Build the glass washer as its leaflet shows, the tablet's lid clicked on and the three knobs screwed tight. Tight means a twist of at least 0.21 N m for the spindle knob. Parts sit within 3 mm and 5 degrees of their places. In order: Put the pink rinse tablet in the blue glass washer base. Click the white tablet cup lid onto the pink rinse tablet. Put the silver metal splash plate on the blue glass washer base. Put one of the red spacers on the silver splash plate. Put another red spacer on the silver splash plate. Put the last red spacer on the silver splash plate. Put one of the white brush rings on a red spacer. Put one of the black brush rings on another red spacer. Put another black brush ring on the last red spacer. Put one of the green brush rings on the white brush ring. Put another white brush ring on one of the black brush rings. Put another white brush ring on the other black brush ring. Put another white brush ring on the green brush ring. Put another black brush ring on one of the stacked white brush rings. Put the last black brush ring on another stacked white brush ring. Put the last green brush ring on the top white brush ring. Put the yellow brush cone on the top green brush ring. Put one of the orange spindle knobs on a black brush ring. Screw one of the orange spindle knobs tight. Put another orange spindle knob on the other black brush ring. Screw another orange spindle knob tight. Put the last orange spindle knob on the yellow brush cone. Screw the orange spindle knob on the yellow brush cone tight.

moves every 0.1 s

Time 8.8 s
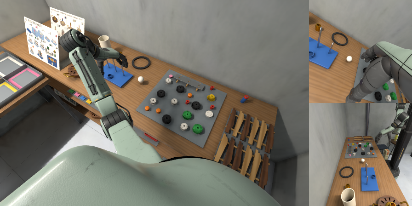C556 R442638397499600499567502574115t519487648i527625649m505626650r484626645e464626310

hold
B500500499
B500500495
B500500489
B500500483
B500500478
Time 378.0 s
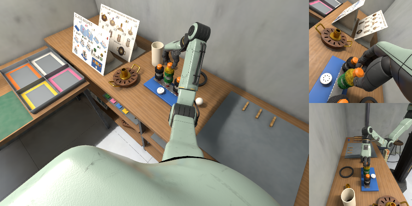C556 R521641412501600498447502585024t519535648i531578650m508577649r487548578e526630318

R498499500500543499500t503522494i498489497m499490496r500500496
R498499500500543499500t503519495m499491497r500500497
R499499500500544499500t503518496i499491498m500492498r500500497
R499499500500545499500t503513497i499493499m500495499r500501497
R499499501500546499500t502509498i499495499m500496499r500501497
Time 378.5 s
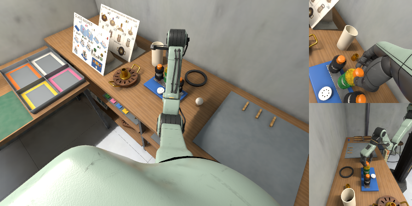C556 R521641412499600498520502598023t519535648i531578650m508576649r487548573e513637314

R499499501500545499500t502505499i499497499m500498499r500501497
R499499501500544499500t502504499i500498499m500499499r500501497
R499500502499544499500t502503499r500502498
R499499501499539499500t501502500i500499500m500499500r500501500
R499499501500527499500t500501500i499500500m500500501r500499502
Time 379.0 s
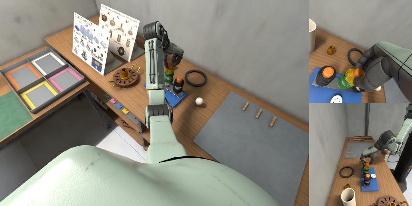C556 R521641412498600499590502544025t518533648i531578650m508577649r487551569e502629321

R499499501500512499500t500501500i500501500
R500500500499497499500t501500500i500501500m500501500r500499501
R500500500499482499500t501499500i500502500
R501500500500468500500m500501499
R501501500500460500500t500495499i500505500m500505499
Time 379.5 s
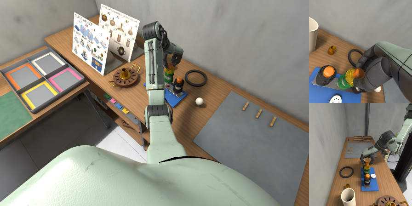C556 R521641412499600499581502559028t519532649i530580650m508579650r487549571e504631319

R501500499500457500500t500496500i500504500m500506500r500499504
R501500499500455501500t501497500m500504500r500499506
R501500499500455501500t501500500r500499507
R501500499500455501500r500500505
R501499500500455501500
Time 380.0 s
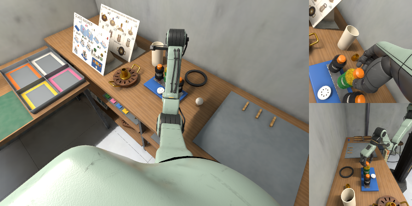C556 R520641412502600498508502600036t519528648i530584650m508584650r487548578e516636314

R501500501500457502500
R501500501500458502500r500500501
R501500500500458501500
R501500500500460501500i500499500m501499500
R501499500500469502500t500504500i500496500m501496500
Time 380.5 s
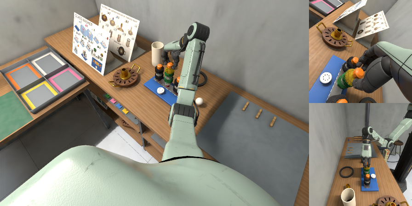C556 R520641412503600499433502574036t519528648i530584650m508583649r487548580e528627321

R501499500500481502500
R501499499499498501500i500496500m500496500
R500499499499512500500t500503500i500497500
R499500499500526500500t501508498i500496499m499496499r500500499
R499499499500537500500t502522494i499490497m499491496r500500497
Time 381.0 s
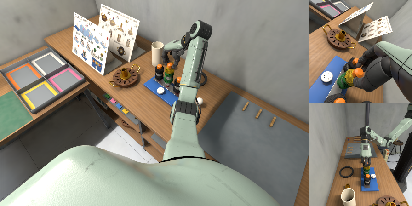C556 R521641412501600499437502578026t519533648i531579650m508578649r487548579e528627320

R499499499500541500500t504531489i498485495m499486494r500500496
R499499500500543499500t504526491i498487496m500489495
R498499501500544499500t504523493m500489497r500500497
R498499501500544499500t504520494i498489497m500491497r500500497
R499499501500545499500t504518495i499491498m500493498r500500497
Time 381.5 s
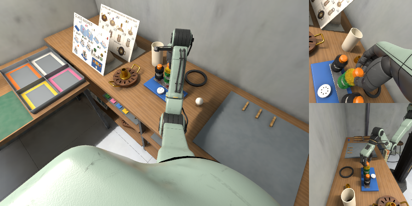C556 R521641412499600498514502599022t518535648i530577649m508576649r487548574e516636314

R498499501500545499500t504514496i499493498m500495498r500501497
R498499502500545499500t503508498i500496499m500497499r500501497
R498499502500545499500t503506499i499497500m500499500r500501497
R498499502500544499500t503505499i499498500r500501497
R498499503499536499500t501503500i500499500m500499500r500500499
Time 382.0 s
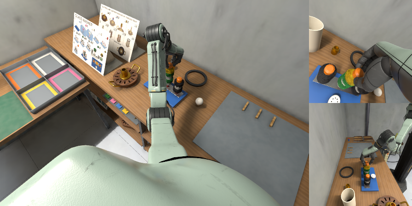C556 R521641412498600499580502560024t518534648i531578650m508577649r487550570e503631320

R498499502499524499500t500501500i500500499m500499500r500499502
R499499502500513499500t501500500m500500499
R499499501500505499500i500501499m500500499r500500502
Rt501500499i500502500m500501499
Rt501499500m500501500
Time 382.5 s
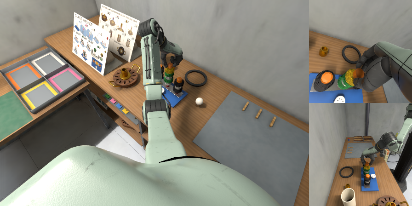C556 R521641413499600499595501532027t518532648i531579649m508579649r487549571e501626323

Rt501496500i500504501m500503500
R500500500500496500500i500502500m500503500
R500500499500489500500t500498500
R500500499499478500500r500500501
R501500499499465501500t501500500i500501500m500501500r500499504
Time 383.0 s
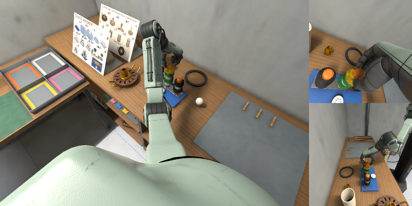C556 R521641412499600499587501548034t518529648i531581649m508582649r487549572e502629321

R502501499500458501500i500502500r500499506
R502500499501457501500i500502501m500501501r500499506
R501500499501456500500r500500504
R500500500500456500500
R501500500500456501500
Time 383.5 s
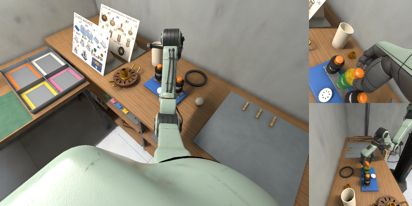C556 R520641412501600498523502597036t519529648i531584650m508583650r487548579e514636314

R502499500500456502500r500500501
R502500499500456502500
R501500499500457501500
R500500500500458501500
R500500501500460502500i500497500m500498500
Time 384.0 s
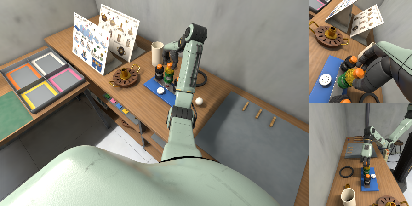C556 R520641412503600499443502582036t519529648i531584650m508583650r487548580e526629319

R501499501500469502500t500504501i500494500m500495500
R501499500500481501500
R501499499499497500500t500504500
R500500499499512500500i500498499m500498499
R499500499500527500500t501506498i500496498m500497498r500500497
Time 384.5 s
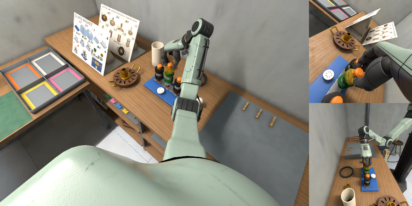C556 R521641411502600499426502567027t519532649i531579650m508579650r487548580e529624322

R500500499500538500500r500500496
R500500500500542500500t502509498i499496499m500496499
R500499500500543500500t502513497i499493499m499493498r500500496
R500499500500544499500t502519495i498490498m499491497
R499499500500544499500t502517495r500500497
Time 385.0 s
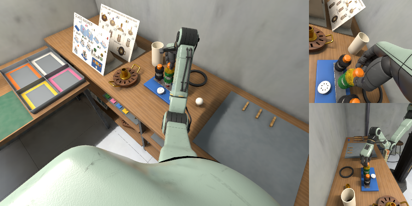C556 R521641412500600498487502599024t519534648i531578650m508577649r487548575e519636315

R499499500500544499500t502515496m500493498r500501497
R500499501500544499500t502512497i499493498m500494498r500501497
R500499501500544499500t502509498i499494499m500496499r500501497
R499500501499544499500t501507498i500496499m500497499r500501497
R499500501499543499500t501506499m500498500
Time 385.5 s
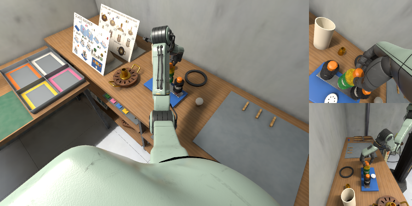C556 R521641412498600499572503569024t519533648i531577650m508576649r487550569e506633317

R499500501499538499500t501504500i500498500m500499500r500500499
R499499501499527499500t501501500i499500500r500499501
R499499501499514499500t501500500i499501500m500500499
R499500500499499499500i500501500
R499500500500483499500t501500500i500502500m500501500r500500501
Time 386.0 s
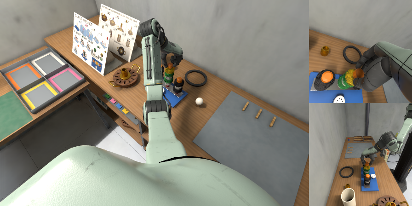C556 R521641412498600499593502537027t518532649i530578650m508578649r487549570e501627322

R500500500500469500500t501499500m500501500
R500500499500461500500t500496500i500504500m500504500
R501500499500458500500m500504500
R501500499500457501500t500498500
R501500499500456501500i500502500m500502500r500500503
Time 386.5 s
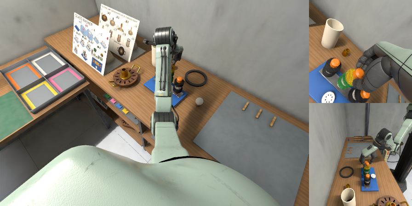C556 R520641412500600498553502585034t519528649i531582650m508582650r487549570e510636315

R501501499500456501500r500499506
R502500500500456501500r500499507
R502500500500456501500r500500506
R501500500500457502500
R501500500500457502500r500500502
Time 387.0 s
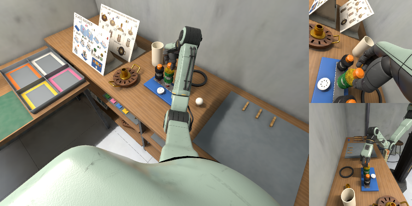C556 R520641412502600498471502596036t519528649i531583650m508583650r487548578e523633317

R501499500500457501500t501501500i500499500
R501499500500465501500t501504500i500496500m500497500
R501499500499476501500t500505500i500495500m500496500
R501500499499491501500t500505500m500496500
R500499499500506501500t500504499i500497499
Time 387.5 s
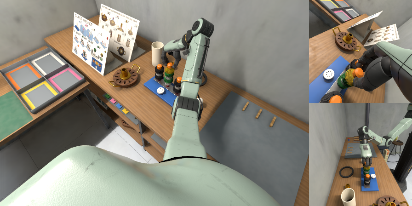C556 R521641411502600499420502561028t519533649i531579650m508580650r487548579e530622323

R500500499500521500500t501514496i499493498m500495498r500500497
R500500499500534500500t502518495i499490497m500493497r500500496
R500499500500541500500
R499499500500543500500t503517495i498489497m500493498r500500497
R499499500500544499500r500500497
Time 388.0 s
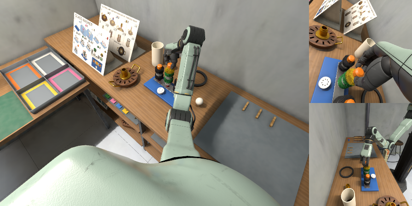C556 R521641412500600498472502596023t518535648i531578650m508577649r487548575e523634316

R499499501500544499500t503515496i498490497m500495498r500500497
R499499501500544499500t503513497i499491498m500496499r500501497
R499499501500544499500t503512497i499493498m500497499r500501497
R499498501500544499500t503511497r500501497
R500498501499544499500t503509498i499495499m500498499r500501497
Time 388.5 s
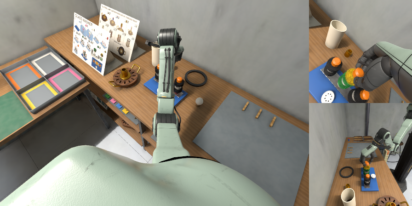C556 R521641412498600498546502589024t519535648i531578650m508577649r487549571e509636315

R500499502499543499500t503508498m500499499
R500498502500541499500t502506499i499496499m500499500
R500499501500532499500t501503499i500499499m500499500r500500501
R500499501499521499500t500501500i500501500m500500501
R500499501499511499500t501500500m500501500
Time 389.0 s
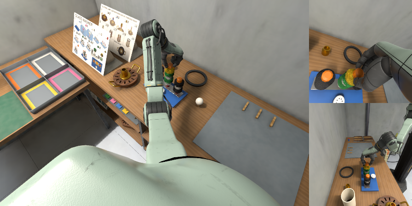C556 R521641412498600499594502534026t518533648i531578649m508577649r487550569e501626323

Rt501500500i500501500
Rt501500500i500502500m500502500
Rt501498500i500503500m500503500
Rt501497499i500504500m500503499
hold
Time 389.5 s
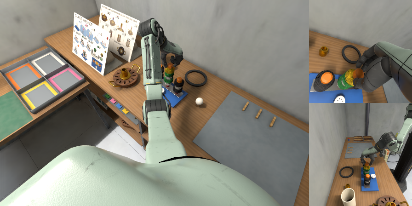C556 R521641412498600499595502531031t519531649i531581650m508580649r487550570e501625323

R500500499500497500500t500498500m500502500r500499503
R500500499500491500500m500502501r500499506
R500500499499482500500t500500501r500499507
R500500500500469500500r500499506
R500500500500460500500r500499504
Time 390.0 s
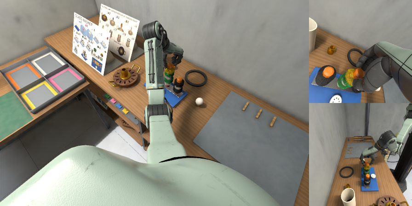C556 R521641412499600498582502558035t519528649i531583650m508583649r487549577e504631319

R501500499500457500500
R501500499500456501500
R501500499500455501500r500500501
R500500499500455501500
R500500500501455502500
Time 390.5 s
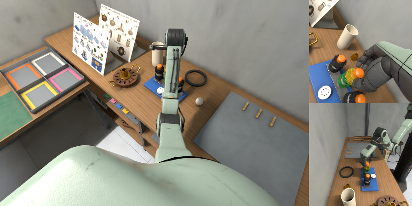C556 R520641412502600497519502598035t519529649i531583650m508583649r487548579e516636314

R501500500500456502500
R502500500500457501500
R501500500500457501500
R501499500500459502500t500502500i500499500m500499500
R501499500500468502500t501506500i500496500m500496500
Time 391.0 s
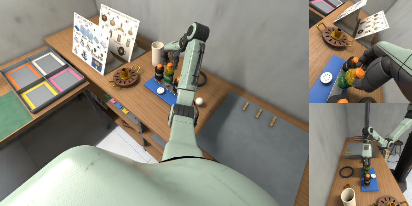C556 R520641411503600499434502575035t519529649i531583650m508583649r487548580e527627320

R500499500500481501500
R500499499499498501500i500496500m500496500
R500499499499512501500t500507498m500498499r500501499
R500500500500526500500t501515496i499495499m500495498r500500497
R499500500500537500500t501513496i499497499r500500496
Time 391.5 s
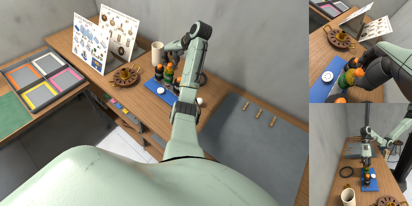C556 R521641411501600499437502578025t519535648i531578650m508579649r487549578e527628320

R499499500500541500500i499496499
R499499500500542499500i499495498r500500496
R499499500500544499500t502513496i499494498m499494498
R499499500500545499500t503516496i499493498m499492498r500500497
R499499500500545499500t503518495i499492498r500501497
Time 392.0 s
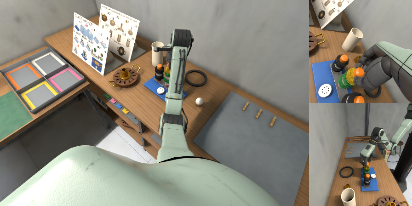C556 R520641411500600498506502600023t519536648i531578649m508579649r487548573e516637314

R500498501500545499500t503518495i499491498m500491497r500501497
R500498501500546499500t502517495m500492497r500501497
R500498501499545499500t501515496i499493498m500493498r500501497
R500499501499544499500t501512497i499494499m500495498
R500498501500537498500t501506498i499497499m500497499r500501500
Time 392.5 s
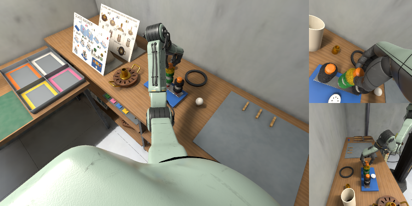C556 R521641412497600499584503554023t519535648i531578649m508578649r487550568e504630320

R500498500500525498500t501500500i500501500m500500499r500499502
R501498500499509499500m500501500
R500498500499494500500t501500500i500501500
R500499499500479500500i500501500m500501500
R500499500500465500500t500499500i500502500m500502500
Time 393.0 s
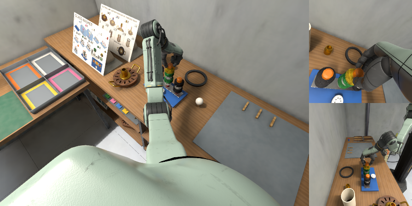C556 R521641412499600498590502543027t520533649i531579649m508579649r487549570e502629321

R501500500500458500500t499497500i500503500m500504500
R501501499500456501500
R501501499500455501500t499498499i500501500m500501500
R501500499501455501500t500498500r500500504
R501501499500455501500i500501500m501500500r500499506
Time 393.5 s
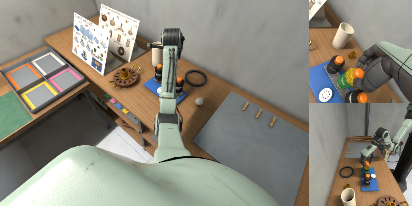C556 R520641412501600498522502598033t520530648i531582649m508583649r487549571e514637314

R501501500500456501500m500501500r500499507
R502500500500456501500r500500505
R502500500500457502500r500500503
R501500500500458502500r500500502
R501500500500462501500t500502500i499499500m500498500
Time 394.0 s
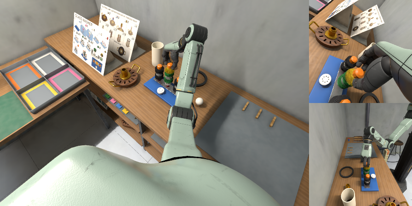C556 R521641412503600499449502586035t520529648i531583649m508584649r487548579e526629319

R501499500500472501500t500505500i499496500m500496500
R500499500499485501500
R500500499499501501500i500497500m500496500
R499500499500515501500t500504499m500498500
R499500499500528500500t501517495i499493498m500493497r500501497
